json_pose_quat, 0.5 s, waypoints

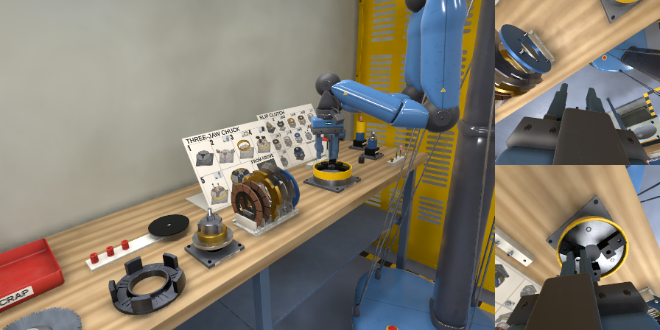R 367 -96 110, 0 0 -100, -60 80 0, 12. L 340 229 218, 1 0 -100, -93 -36 -1, 38. Base. Camera 166 1216 533, 40 -86 -33, -91 -40 -7
{"right": {"position": [0.367, -0.096, 0.110], "rotation": [0.000, -0.314, 0.949, 0.001], "gripper": 0.012}, "left": {"position": [0.340, 0.229, 0.218], "rotation": [0.002, -0.824, 0.567, -0.003], "gripper": 0.038}, "base": [0.000, 0.000, 0.000]}

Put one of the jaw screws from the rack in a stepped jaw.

{"right": {"rotation": [0.000, -0.501, 0.865, 0.001], "gripper": 0.027}}
